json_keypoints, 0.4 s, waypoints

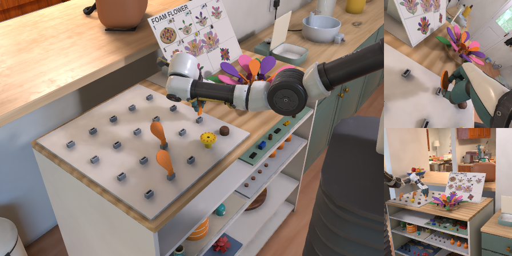R 584 -280 70, 5 -1 -100, -25 -97 0, 4, tips 15 33 124, 16 58 125, 7 45 63, -10 42 56, -22 42 51. Base. Camera 136 701 774, 35 -72 -59, -90 -43 -2
{"arm": {"points": [578.3, -278.7, 190.2, 587.3, -268.4, 70.4, 581.3, -291.4, 70.4], "thumb": [15.2, 32.9, 123.6], "index": [15.8, 58.1, 125.2], "middle": [6.8, 45.3, 62.8], "ring": [-10.5, 42.3, 55.9], "little": [-21.9, 41.6, 50.8]}, "base": [0.0, 0.0, 0.000]}

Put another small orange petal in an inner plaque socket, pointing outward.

{"arm": {"points": [578.9, -299.4, 214.1, 584.0, -281.2, 95.2, 579.7, -300.7, 93.7], "thumb": [17.0, 50.1, 117.5], "index": [18.8, 40.7, 118.4], "middle": [6.8, 45.3, 62.7], "ring": [-10.7, 42.5, 55.7], "little": [-21.5, 41.6, 50.6]}}
